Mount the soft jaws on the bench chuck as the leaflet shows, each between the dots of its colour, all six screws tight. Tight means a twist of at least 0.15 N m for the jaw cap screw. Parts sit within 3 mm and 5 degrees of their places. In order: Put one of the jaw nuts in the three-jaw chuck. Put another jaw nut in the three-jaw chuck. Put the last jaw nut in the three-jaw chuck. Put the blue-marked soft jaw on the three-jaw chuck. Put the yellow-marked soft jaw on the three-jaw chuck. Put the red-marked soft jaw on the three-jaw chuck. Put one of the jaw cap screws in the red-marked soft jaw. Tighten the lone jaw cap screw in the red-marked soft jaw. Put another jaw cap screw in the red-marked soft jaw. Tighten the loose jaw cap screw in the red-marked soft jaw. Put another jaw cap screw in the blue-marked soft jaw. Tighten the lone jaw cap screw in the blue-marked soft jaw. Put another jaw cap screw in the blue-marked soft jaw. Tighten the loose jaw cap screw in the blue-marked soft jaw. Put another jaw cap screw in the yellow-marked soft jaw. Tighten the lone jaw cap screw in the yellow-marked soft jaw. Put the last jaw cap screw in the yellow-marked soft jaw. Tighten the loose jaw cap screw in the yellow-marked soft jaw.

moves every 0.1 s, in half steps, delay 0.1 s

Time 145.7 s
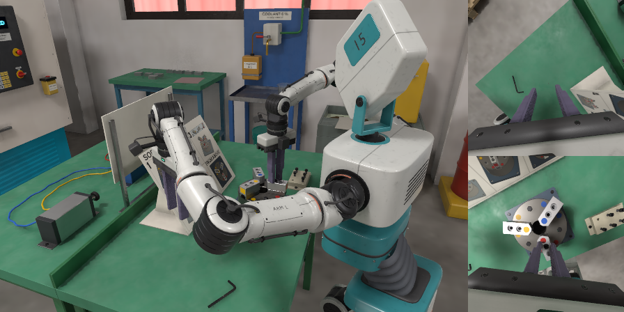C525 R532643503500600500580500560021e591561547 L460628435500600500437500578050e492593375

R499508502500484500500
R499508502500494500478
hold
hold
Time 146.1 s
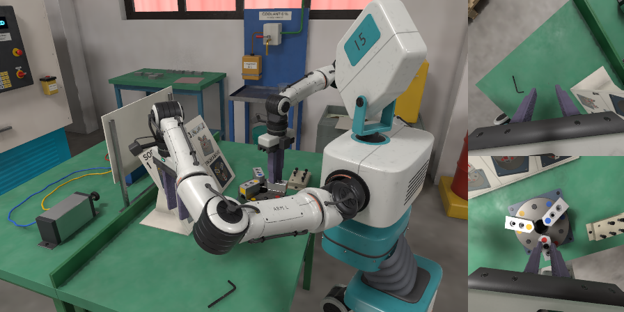C525 R531643503500600500574500568022e591562548 L460628435500600500437500578050e492593375

hold
hold
hold
R500508500500518500500
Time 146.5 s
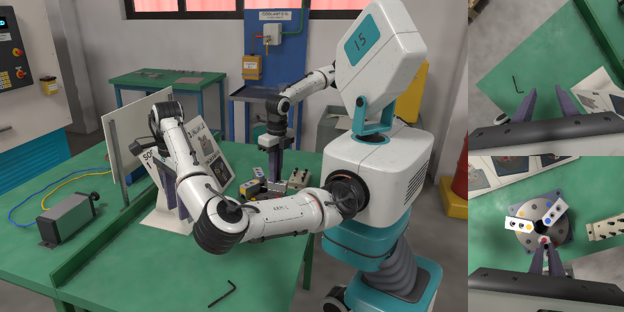C525 R531643504500600500574500568011e591562548 L460628435500600500437500578050e492593375

R500508500500548500500e504484486
R500508500500570500500e507478478
R500508500500580500500e508478477
R500508500500564500500e505482482
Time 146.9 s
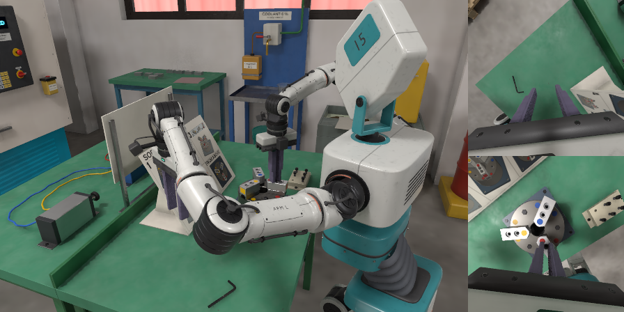C525 R531643504500600500593500537011e592559545 L460628435500600500437500578050e492593375

R500508500500534500500e500490488
R500508500
hold
hold
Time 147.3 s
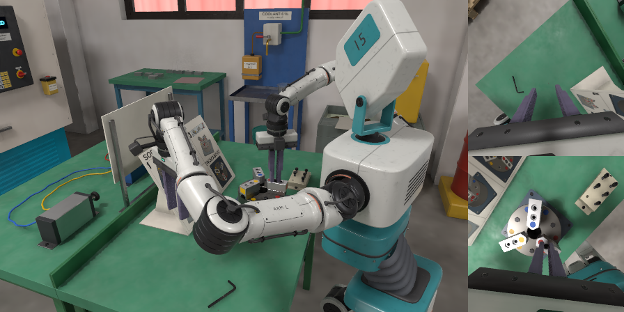C525 R531643504500600500599500516012e593557543 L460628435500600500437500578050e492593375

R500500500500500500500
hold
hold
hold
R500500500500500500515
R500500500500500500512
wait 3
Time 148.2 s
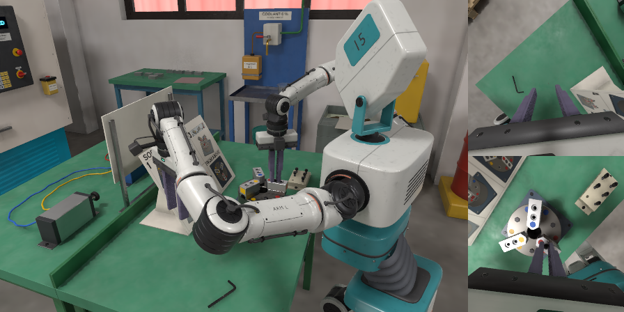C525 R531643504500600500599500516012e593557543 L460628435500600500437500578050e492593375

hold
hold
hold
R502488501
R506476506500496500500
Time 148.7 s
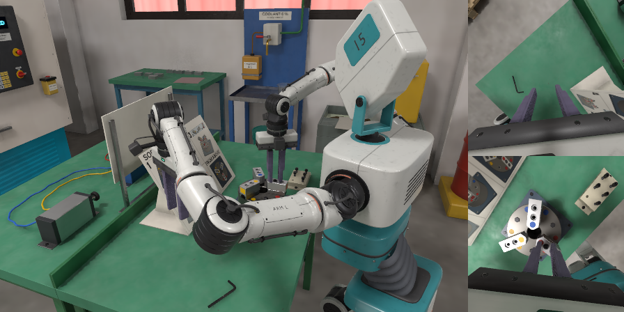C525 R532643504500600500599500516024e593557543 L460628435500600500437500578050e492593375

R522470528500472500500
R542474553500444500500
R555486570500424500500e559520571
R558500573500412500500e559530571
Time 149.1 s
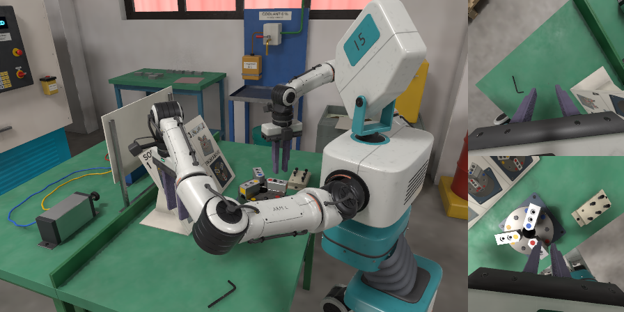C525 R538637512499600500590501543024e599557550 L460628435500600500437500578050e492593375

R554512568501406498500e554540568
R550520563501404498500e548546562
R548528559501404498500e547548556
R546536558501404498500e546550551
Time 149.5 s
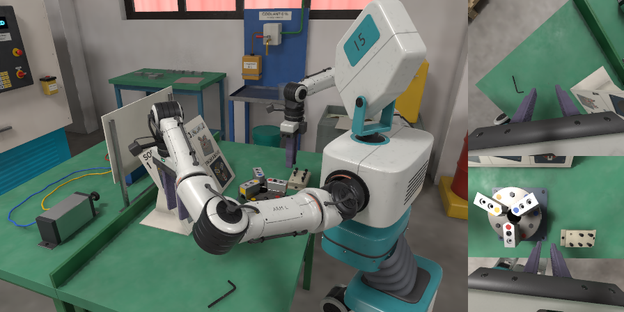C525 R549640526499600500540501592024e612566565 L460628435500600500437500578050e492594375

R546542555501404498500e546554546
R546548555501406498500e550556541
R544558554500408500500e553558536
R540564552500416500500e550556529
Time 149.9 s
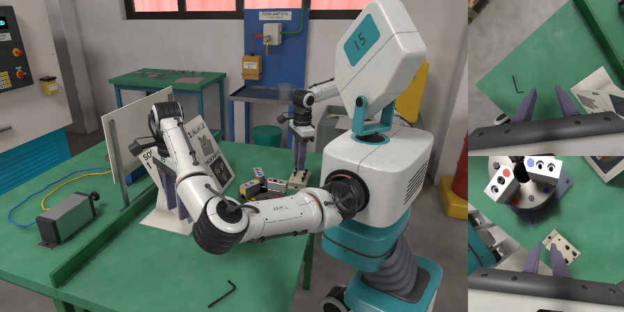C525 R559650539500600499470500595024e623578576 L460628435500600500437500578050e492593375

R529560537503442499500
R514552519503470499500
R506538506500488500500
R503524502500498500476
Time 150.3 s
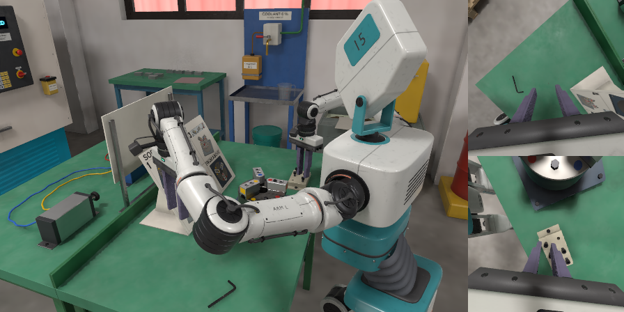C525 R564663546500600500437500578024e630588581 L460628435500600500437500578050e492593375

R500512500
hold
hold
hold
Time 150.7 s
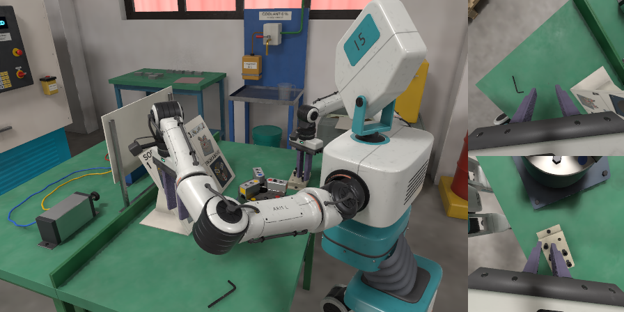C525 R564665546500600500437500578014e630589581 L460628435500600500437500578050e492593375

hold
hold
hold
R500482500
R500462500500496500500
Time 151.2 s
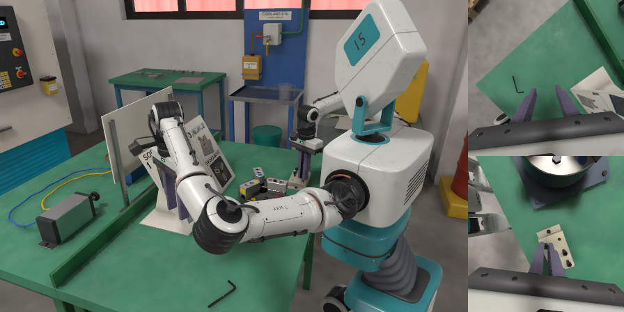C525 R564665546500600500437500578011e630589581 L460628435500600500437500578050e492593375

R494438494500474500500
R491422485500450500500e490464486
R484420473500428500500
R478426464501412498500
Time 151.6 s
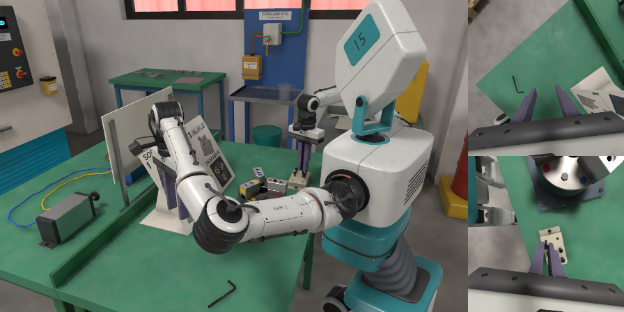C525 R563652544500600500423500564011e630584580 L460628435500600500437500578050e492593375

R474438459501404498500
R471446456500402500500e450484485
R470454455499402502500e450486482
R470458455499402502500e448490481
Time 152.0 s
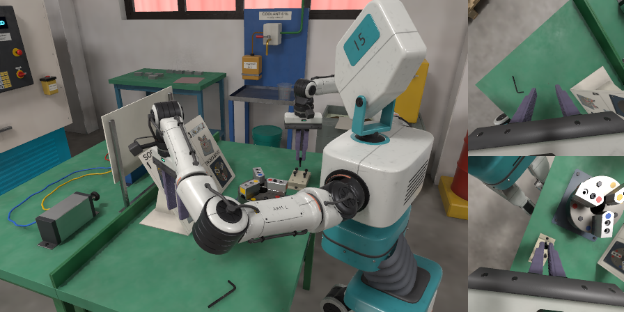C525 R558638535500600500400500500011e620580576 L460628435500600500437500578050e492593375

R468464454500402500500e444494481
R467466451500404500500e440496476
R465472447500404500500e438500475
R463478443500402500500e436502471
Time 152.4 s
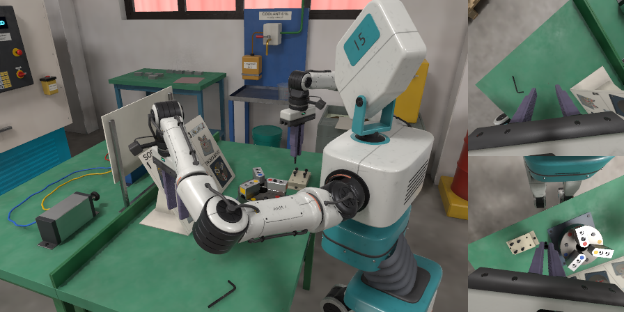C525 R551629525500600500427500432011e608578572 L460628435500600500437500578050e492593375

R460486439500402500500e444486462
R458496435499404502500e444488457
R456506434499410502500e440504457
R459516438497422501500e440514460
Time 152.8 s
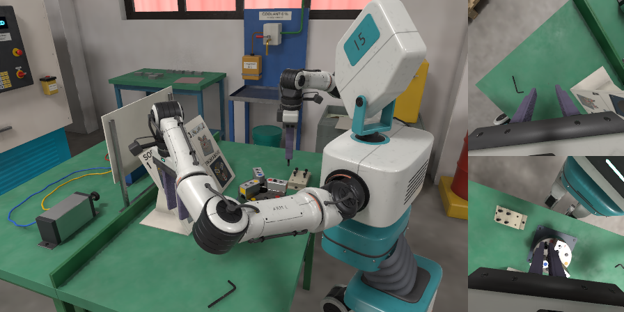C525 R543626511500600501491501400011e594576563 L460628435500600500437500578050e492593375

R473522457499448502500
R488522478499474502500
R495514492499490502500
hold
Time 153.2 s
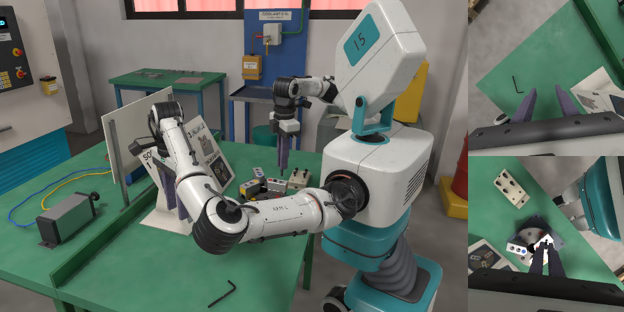C525 R537630502500600500532500405011e585579557 L460628435500600500437500578050e492593375

hold
hold
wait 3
R500502500
R500508500
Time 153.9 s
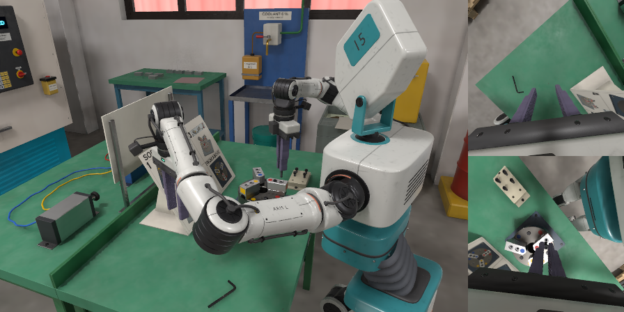C525 R536631502500600500533500406011e585580557 L460628435500600500437500578050e492593375

R500510500
R501510503
R501510503
R500512500
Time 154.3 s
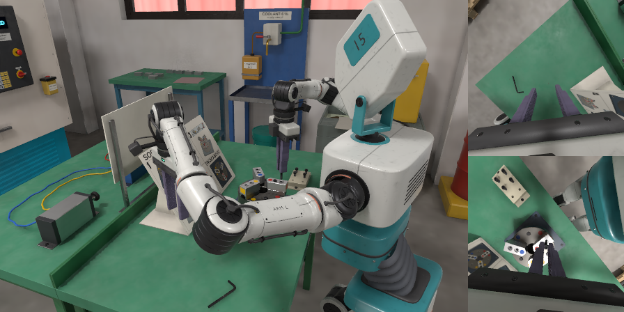C525 R537633502500600500533500406011e585581558 L460628435500600500437500578050e492593375

R501512498
R501512498
R500510500
R500510500
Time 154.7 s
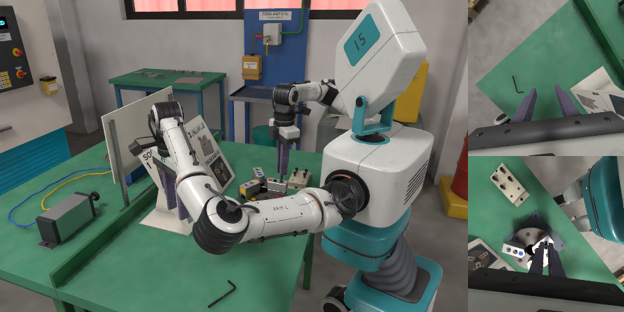C525 R537636502500600500533500406011e584582558 L460628435500600500437500578050e492593375

R500510500
R500512500
R500512500
R500510500
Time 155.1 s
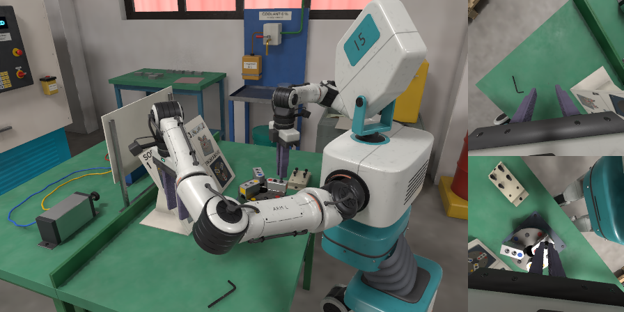C525 R537638502500600500533500406011e584583559 L460628435500600500437500578050e492593375

R500510500
R500512500
R500512500
R500510500
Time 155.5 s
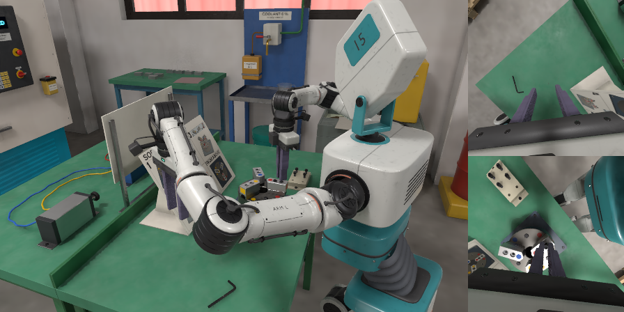C525 R537640502500600500533500406011e584585559 L460628435500600500437500578050e492593375

R500510500
R500510500
R500508500
hold
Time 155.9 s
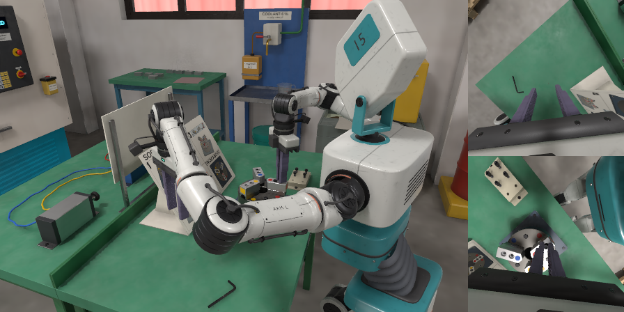C525 R537643502500600500533500406011e584586560 L460628435500600500437500578050e492593375

hold
R500502500501544498500e505484496
R500502500500590500500
R500502500500606500500e510472495
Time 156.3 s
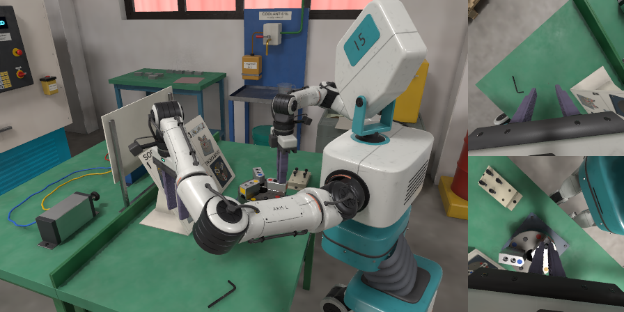C525 R537643502500600500511500401011e584585559 L460628435500600500437500578050e492593375

R500502500500606500500
R499502502500606500500e510472492
R499500502500606500500
R499500502500606500500e509470489
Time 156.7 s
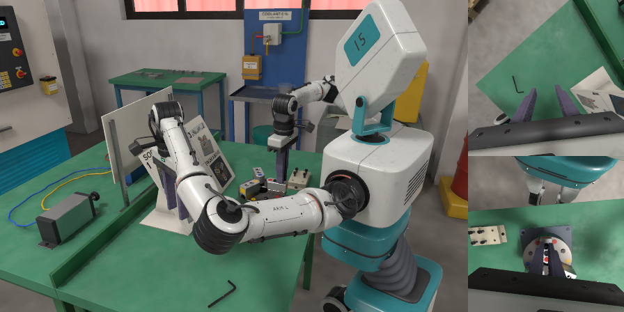C525 R537643502500600500429500430011e587577558 L460628435500600500437500578050e492594375

R499500502500606500500
R499500502501606498500e511466486
R499500502501608498500
R501500503501608498500e512466481
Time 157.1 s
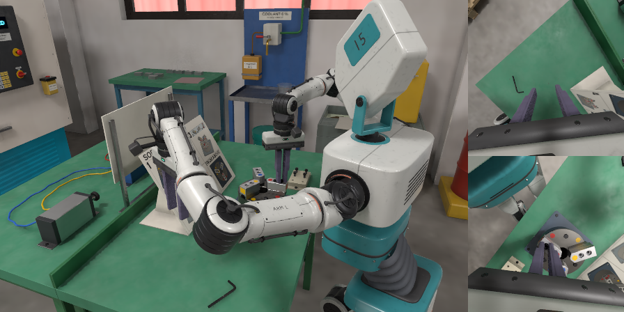C525 R537643501500600500400500492011e589572556 L460628435500600500437500578050e492593375

R501500503500606500500
R501500503501606498500e514464478
R501500503501608498500
R502500501501608498500e513464473
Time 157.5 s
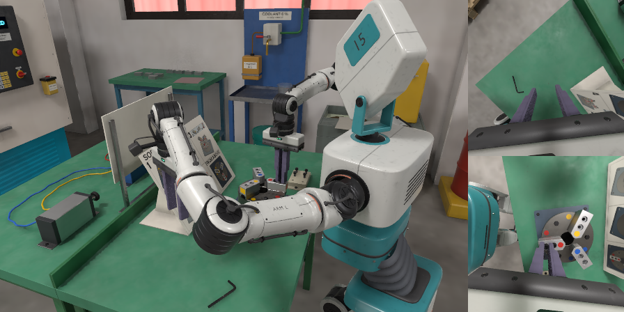C525 R536643501500600499425500566011e592565552 L460628435500600500437500578050e492593375

R502500501501608498500
R502500501501606498500e512464467
R502498501501606498500
R502498501501608498500e513466461
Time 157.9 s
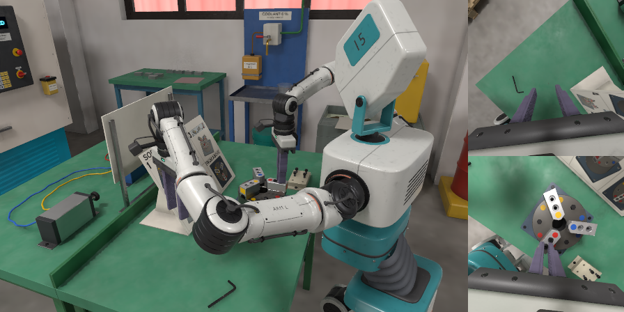C525 R536643502499600500496500600011e595557546 L460628435500600500437500578050e492593375

R502498501501606498500
R502498501501606498500e508480477
R503498499500606500500e502494494
R503498499500606500500e501502503 L500500500
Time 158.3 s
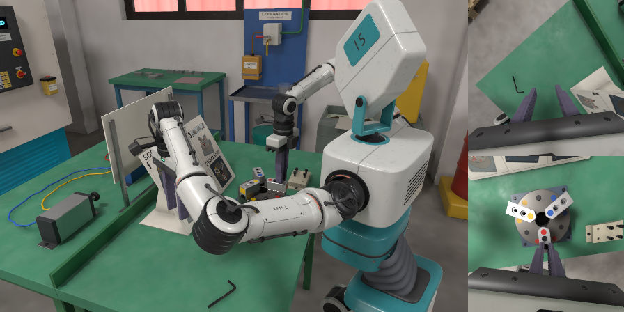C525 R536643502500600500577500564011e597551540 L460628435500600500437500578050e492593375

R501498498500606500500e499502502
R500498500500608500500e501498498
R500498500500600500514e501496498
R500498500500562500511
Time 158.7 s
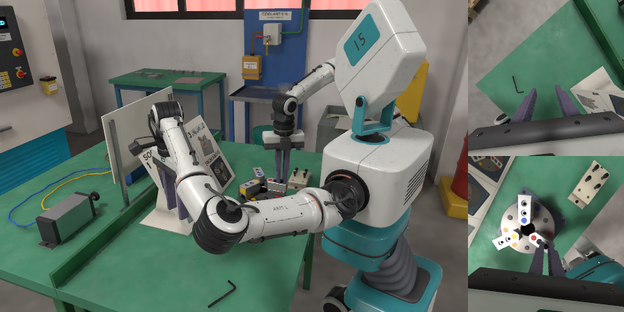C525 R537643502500600500600500500011e597552539 L460628435500600500437500578050e492593375

hold
R500498500
R500500500498492499500
R500500500498454499500
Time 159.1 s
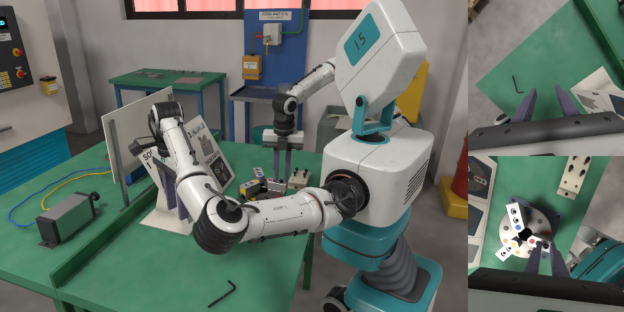C525 R537642502500600500598500483022e597551539 L460628435500600500437500578050e492593375

R500500500500412500500
R500500500500394500500e487532535
R500500500500390500500
R500500500500390500500e486534529
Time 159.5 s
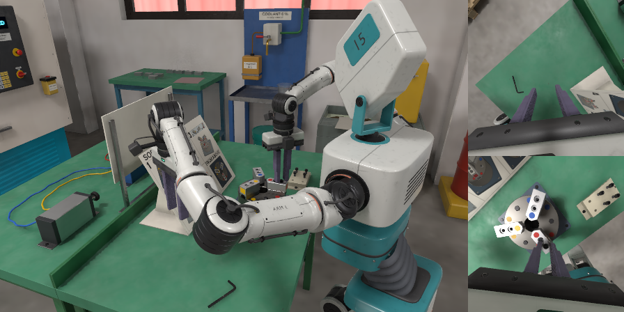C525 R536642502500600500589500545022e595556545 L460628435500600500437500578050e492593375

R500502500500390500500
R500500500500390500500
R500500500500390500500e486534522
R500500500500390500500
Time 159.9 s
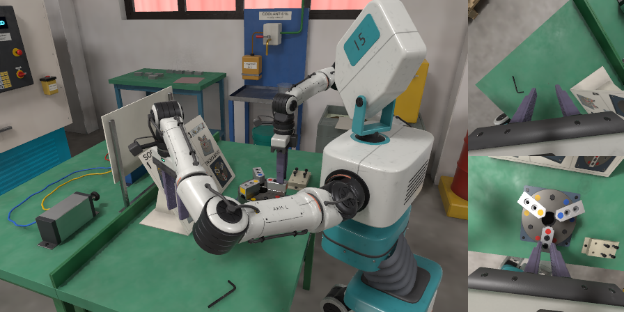C525 R537642502500600500526500597022e592565552 L460628435500600500437500578050e492593375

R500500500500390500500e488532516
R500502500500390500500
R500502500500390500500e487530513
R500500500500390500500
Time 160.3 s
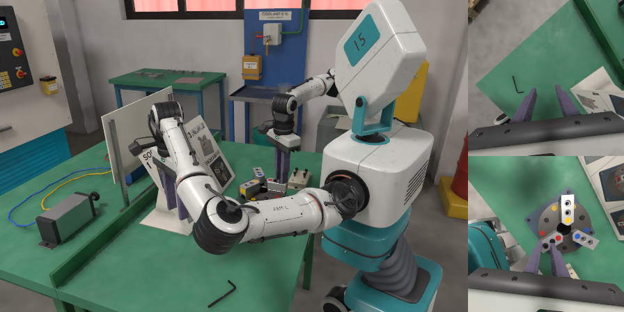C525 R537642502500600500446500584022e589572556 L460628435500600500437500578050e492594375

R500500500500390500500
R500500500500390500500e490528508
R500500500500390500500
R500500500500390500500
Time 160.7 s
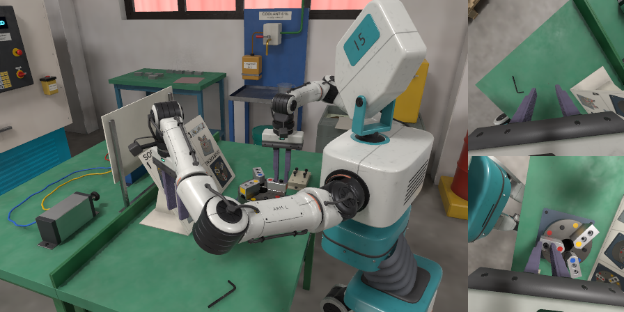C525 R537642502501600500400501506022e586580558 L460628435500600500437500578050e492594375

R500502500499390502500e491526506
R500500500499390502500
R500500500502390501500
R498500499500390500500e490522501
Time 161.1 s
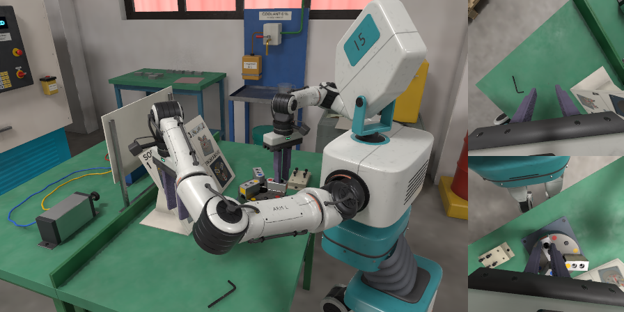C525 R537642502500600500421500438022e584585560 L460628435500600500437500578050e492593375

R501500498500390500500
R500500500500390500500
R500502500500394500500e500500500
R500502500500412500500e506488502
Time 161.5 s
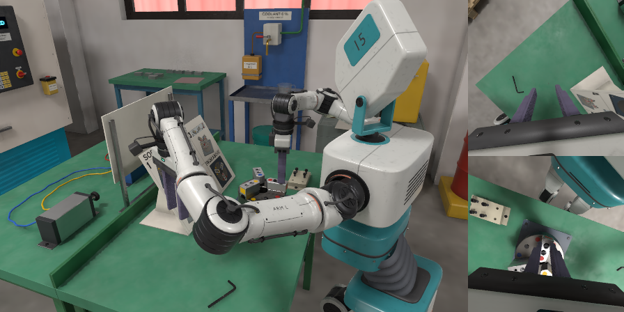C525 R536643502500600500502500400022e582590560 L460628435500600500437500578050e492593375

R500498500500434500500
R500500500500462500500
R500500500
hold
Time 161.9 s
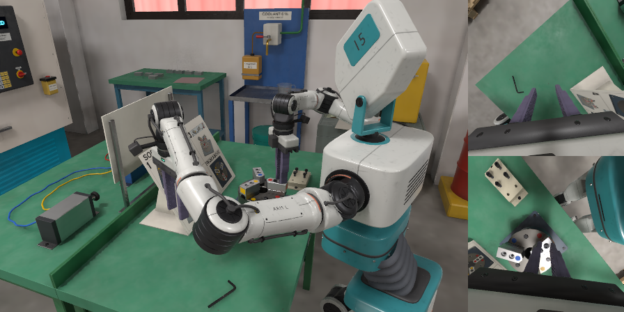C525 R537642502500600500534500406022e582590560 L460628435500600500437500578050e492593375

R500500500500500500478
hold
hold
hold
hold
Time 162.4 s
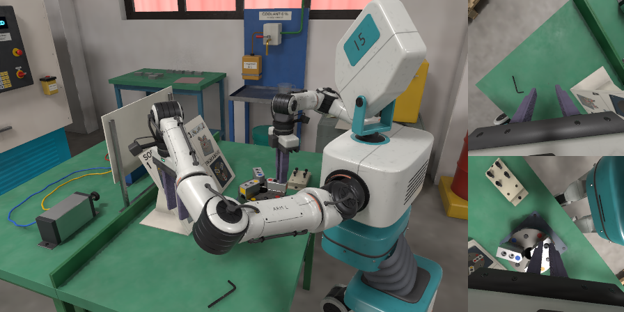C525 R537642502500600500534500406011e582590560 L460628435500600500437500578050e492593375

hold
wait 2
R500500500500546500500
R500500500500590500500e510476499
R500500500500606500500
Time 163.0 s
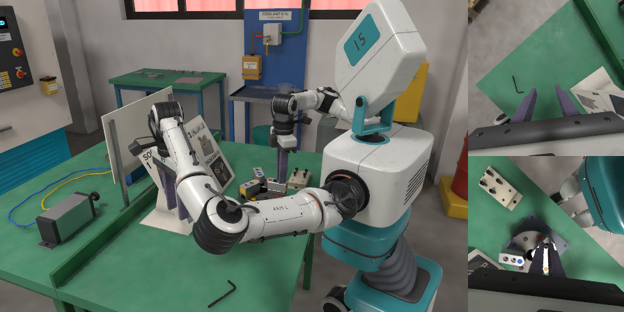C525 R537642502500600500501500400011e583588560 L460628435500600500437500578050e492593375

R500500500500606500500
R500500500500606500500e509472496
R500500500500606500500
R500500500500606500500
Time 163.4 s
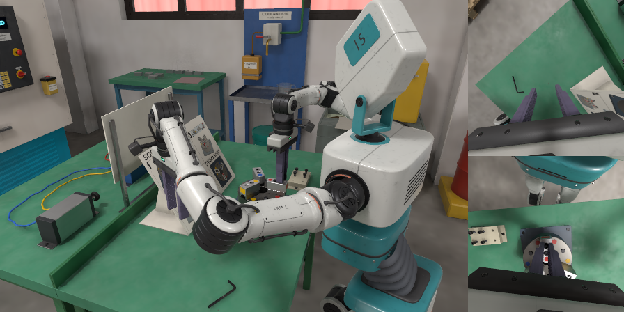C525 R537642502500600500436500423011e584584559 L460628435500600500437500578050e492593375

R500500500501606498500e511470490
R500500500501606498500
R500500500502606501500
R500500500502606501500e511468490
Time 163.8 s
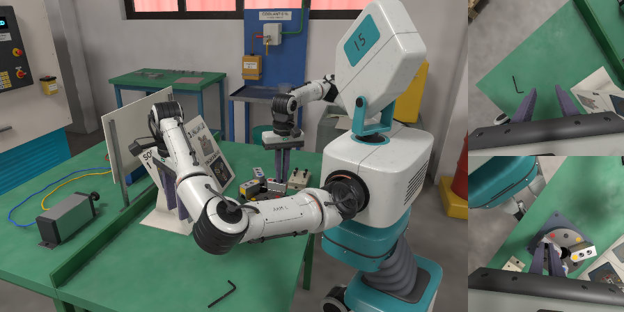C525 R537642502500600500400500503011e587577557 L460628435500600500437500578050e492594375

R500500500500606500500
R500500500500608500500e514466485
R500500500500608500500
R500500500501606498500e512466481
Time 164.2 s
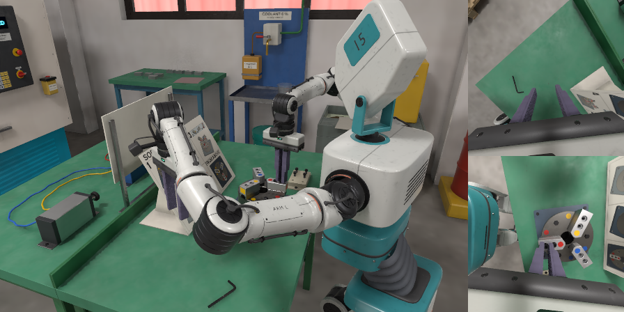C525 R537643502500600500433500574011e590569554 L460628435500600500437500578050e492594375

R500498500500606500500
R500498500500606500500e514466478
R500498500500606500500
R500498500500606500500e514464474
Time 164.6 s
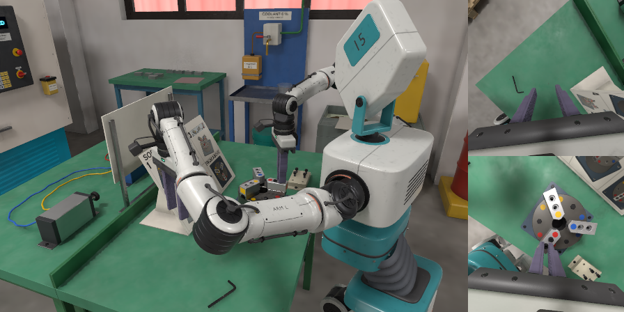C525 R537643502500600500497500600011e592564551 L460628435500600500437500578050e492593375

R500498500500606500500
R500498500500606500500e513464468
R500498500500606500500
R500498500500606500500e515466462
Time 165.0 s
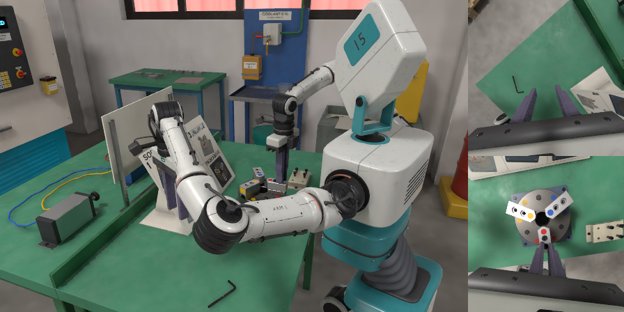C525 R537643502500600500570500572010e595556545 L460628435500600500437500578050e492593375

R500498500500606500500e510478473
R500498500501606498500e503492488
R500498500500598500514e503494492
R500498500500562500511
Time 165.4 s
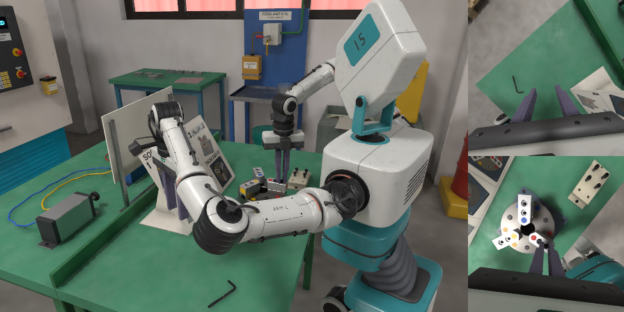C525 R537643502500600500600500500010e597552540 L460628435500600500437500578050e492593375

R500498500500522500500
hold
hold
hold
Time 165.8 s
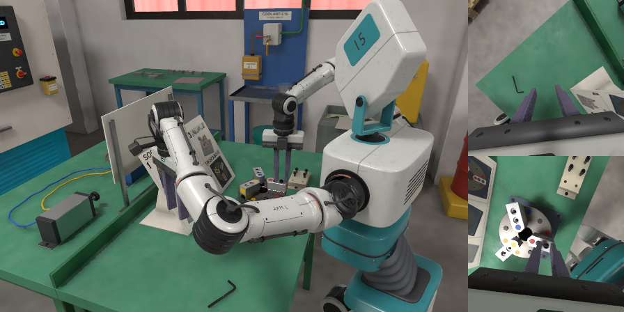C525 R536642502500600500598500482022e597551539 L460628435500600500437500578050e492593375

R500500500500492500500
R500500500500454500500
R500500500500412500500
R501502503500394500500e486534536
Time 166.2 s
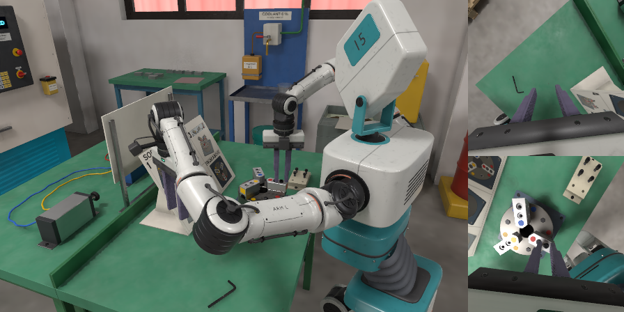C525 R537642501500600500600500506022e597552541 L460628435500600500437500578050e492593375

R500502500500390500500
R501500498500390500500e485534531
R500500500500390500500
R500500500500390500500e487534525
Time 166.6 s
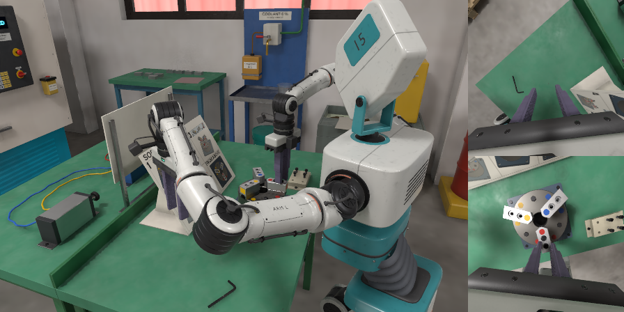C525 R537642502500600500563500577022e594560549 L460628435500600500437500578050e492593375

R500500500500390500500
R500500500500390500500e485532519
R499502502500390500500
R500502500500390500500
